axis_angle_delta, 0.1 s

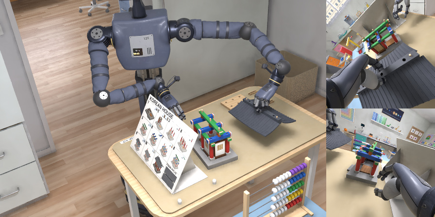R 329 171 119, 26 40 -88, 92 17 34, 31, tips 15 24 124, 24 70 126, 6 70 126, -10 40 66, -21 39 60. L 407 563 182, 0 0 -100, -48 88 0, 17, tips 15 -32 124, 23 -64 125, 6 -64 124, -10 -43 56, -22 -41 51. Base. Camera 1990 133 1263, -84 -3 -55, 3 100 -9

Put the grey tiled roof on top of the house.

right position: 0.0 0.0 0.0; gripper: 3.2; thumb: 0.0 0.0 0.0; index: 0.0 0.0 0.0; middle: 0.0 0.0 0.0; ring: 0.0 0.0 0.0; little: 0.0 0.0 0.0
left position: 0.1 -1.1 3.1; rotation: -0.02 0.01 -1.00 1.0; gripper: 0.2; thumb: 0.2 -2.0 -0.7; index: -0.1 1.0 -0.3; middle: -0.1 1.0 -0.4; ring: 0.0 0.0 0.0; little: 0.0 0.0 0.0
base: 0.0 0.0 0.0
